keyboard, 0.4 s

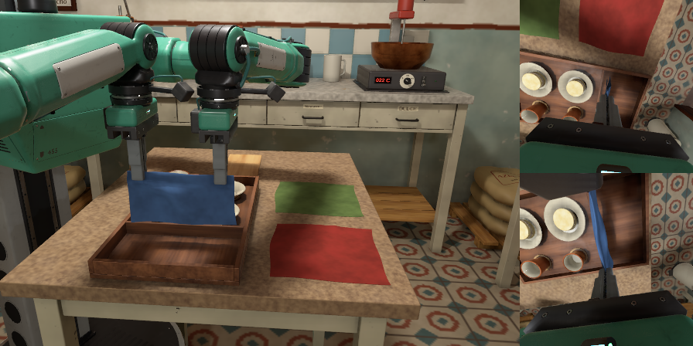R -206 236 659, 0 100 0, -7 0 -100, 2. L -64 238 649, 0 100 0, -7 0 -100, 2. Base. Camera 373, 0 34 94, 100 -1 0

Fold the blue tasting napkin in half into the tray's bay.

R> a4 f16 x2 L> a2 f17 x2
